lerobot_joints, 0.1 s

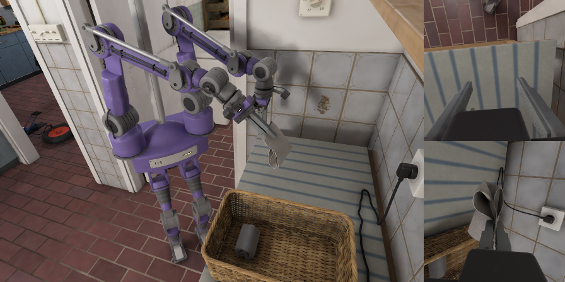R joints -38 9 104 4 39 -99, 485 235 265, 53 52 -67, 48 47 74, 3. L joints 29 -11 111 2 86 -165, 282 340 153, 0 0 -100, -70 71 0, 71. Torso joints 327. Camera 1007 -160 715, -76 29 -58, 41 91 -8
{"right_j1.pos": -38.4, "right_j2.pos": 9.4, "right_j3.pos": 103.8, "right_j4.pos": 4.2, "right_j5.pos": 39.0, "right_j6.pos": -99.5, "right_grip.pos": 4, "left_j1.pos": 29.4, "left_j2.pos": -10.6, "left_j3.pos": 111.1, "left_j4.pos": 2.0, "left_j5.pos": 86.1, "left_j6.pos": -164.9, "left_grip.pos": 88, "t1.pos": 327.0}

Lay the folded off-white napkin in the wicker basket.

{"right_j1.pos": -34.2, "right_j2.pos": 14.1, "right_j3.pos": 102.6, "right_j4.pos": 10.0, "right_j5.pos": 37.5, "right_j6.pos": -106.7, "right_grip.pos": 1, "left_j1.pos": 29.4, "left_j2.pos": -10.6, "left_j3.pos": 111.1, "left_j4.pos": 2.0, "left_j5.pos": 86.2, "left_j6.pos": -164.9, "left_grip.pos": 88, "t1.pos": 327.0}
